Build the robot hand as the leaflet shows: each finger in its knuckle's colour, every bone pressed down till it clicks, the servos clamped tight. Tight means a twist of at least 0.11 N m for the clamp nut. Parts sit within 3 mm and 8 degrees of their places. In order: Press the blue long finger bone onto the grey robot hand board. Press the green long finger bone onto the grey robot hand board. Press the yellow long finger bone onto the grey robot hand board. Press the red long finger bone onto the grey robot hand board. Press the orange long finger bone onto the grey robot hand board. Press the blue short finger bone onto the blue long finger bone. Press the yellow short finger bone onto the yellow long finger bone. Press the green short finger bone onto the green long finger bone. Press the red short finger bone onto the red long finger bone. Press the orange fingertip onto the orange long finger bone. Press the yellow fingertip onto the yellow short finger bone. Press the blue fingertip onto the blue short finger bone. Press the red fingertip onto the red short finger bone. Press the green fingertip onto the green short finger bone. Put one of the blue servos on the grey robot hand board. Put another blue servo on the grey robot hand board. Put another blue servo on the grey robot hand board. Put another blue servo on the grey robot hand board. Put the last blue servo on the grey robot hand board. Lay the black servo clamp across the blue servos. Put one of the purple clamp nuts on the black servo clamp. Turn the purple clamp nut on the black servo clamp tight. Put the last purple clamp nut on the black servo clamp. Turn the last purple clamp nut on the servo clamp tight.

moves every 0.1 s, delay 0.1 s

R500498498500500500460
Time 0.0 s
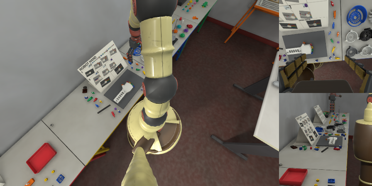C566 R494669409500600500564500577132e510535327

R500500500500503500460
R499502502500507500460
R498506505500512500500
R498508507500516500460
R498510508501518500460
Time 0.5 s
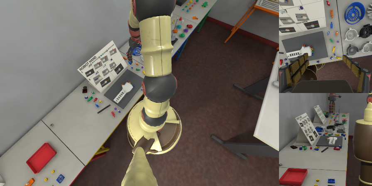C566 R493671411500600500573500568116e510536329

R497509510501519500460
R497510509501519500460
R497509509500519500460
R497509509500519500460
R497508509500519500466
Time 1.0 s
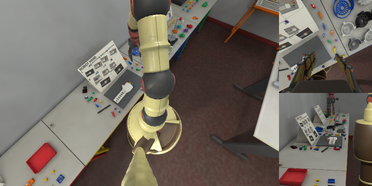C566 R492676416500600500591500541069e508540336

R497509508501519500500
R496509508501519500500
R496509508501519500500
R496509509501519500500
R497510509500519501500
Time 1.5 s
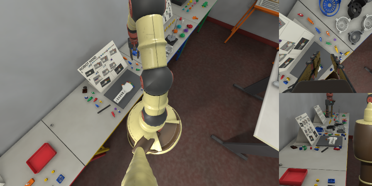C566 R490682421501600500600499508040e507544341

R498510509500520501500
R498509509501520500500
R498509509501519500500
R497509509501519500500
R497508509500519500500
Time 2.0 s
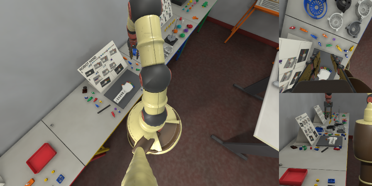C566 R489687426500600500597500474040e505549347

R497509508500519500500
R497508509501519500500
R498507507501516500500
R498504504501511500500
R499501501500506500500
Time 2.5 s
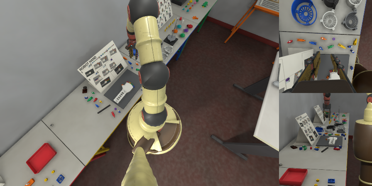C566 R488692431500600500584500446040e504554352

hold
R500498499
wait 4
R500497498
R500497497
R500497497
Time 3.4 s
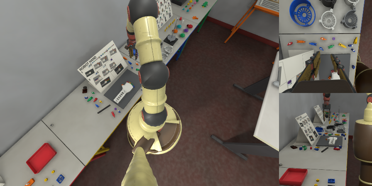C566 R488693431501600500582500443040e504555353

hold
hold
R499500501500505500492
R498502503500510500500
R496504506500514500500
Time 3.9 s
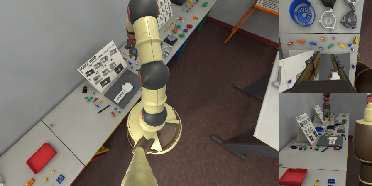C566 R487693431501600500581500441040e504555353

R495505508501517501500
R494505509501519501500
R495506508500520500500
R494506509500520500500
R494506509501520500500
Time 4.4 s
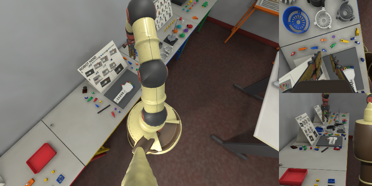C566 R485696435500600500560500420032e502559357

R494506509501519500500
R495504509501519500500
R495506508500519500500
R495506509500520501500
R495508507500520501500
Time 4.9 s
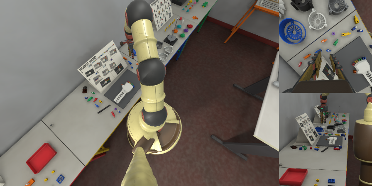C566 R482700440500600500530500405032e501564361

R495507508501520500500
R495508507501519500500
R495509507501519500500
R495510505500519500500
R494511504500519500500
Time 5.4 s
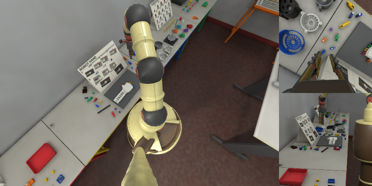C566 R480705445500600500496500400032e499569365

R494510505501519500500
R495512504501520500500
R496512504501520500500
R496513503500520501500
R496513503500519501500
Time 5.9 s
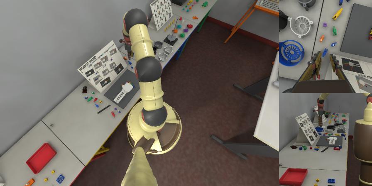C566 R477712447500600500462500407032e497575368

R495513503500519500500
R495513502501519500500
R495512502501519500500
R497509501501515500500
R498505500500509500500
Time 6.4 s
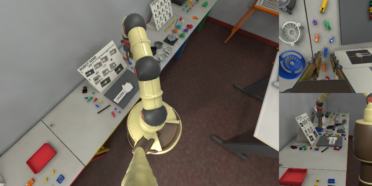C566 R475719449500600500433500425032e495581371

R499502499500504500500
R500499499
hold
hold
hold
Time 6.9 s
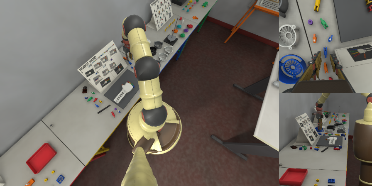C566 R474721450500600500427500431032e495583372

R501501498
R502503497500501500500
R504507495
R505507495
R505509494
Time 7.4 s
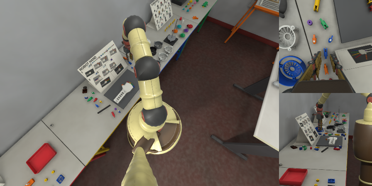C566 R475723449500600500427500432032e495584373

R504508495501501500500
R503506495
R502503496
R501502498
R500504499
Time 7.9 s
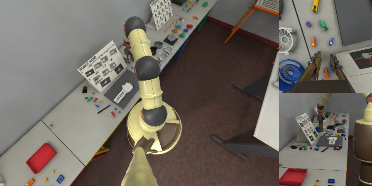C566 R477727447500600500426500433032e496585373

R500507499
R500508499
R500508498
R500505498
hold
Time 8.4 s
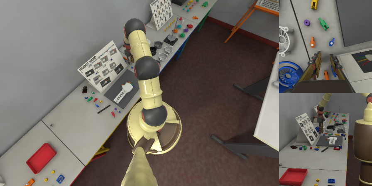C566 R477732447500600500426500433032e495588374

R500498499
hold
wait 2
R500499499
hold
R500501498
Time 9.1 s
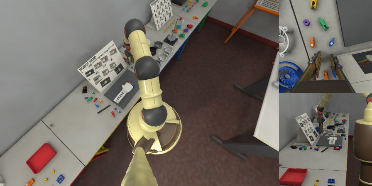C566 R476732447500600500426500433032e495589374

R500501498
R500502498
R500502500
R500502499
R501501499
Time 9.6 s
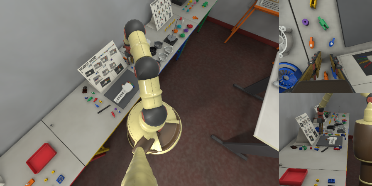C566 R476734447500600500426500433032e495590375

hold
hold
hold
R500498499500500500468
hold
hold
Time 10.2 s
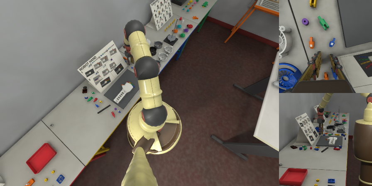C566 R477735447500600500426500433032e495591375

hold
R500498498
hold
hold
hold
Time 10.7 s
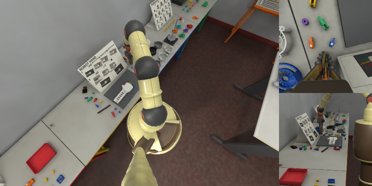C566 R477735447500600500426500433000e495591375

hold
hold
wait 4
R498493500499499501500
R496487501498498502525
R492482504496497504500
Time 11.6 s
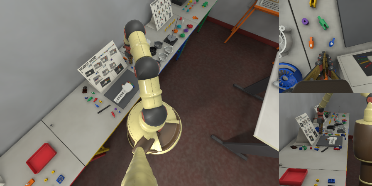C566 R476734447499600499427499432000e495590375

R489482505494495505500
R484485508494493505500
R480491510494493505500
R478495510494493505500
R479497510495493506500
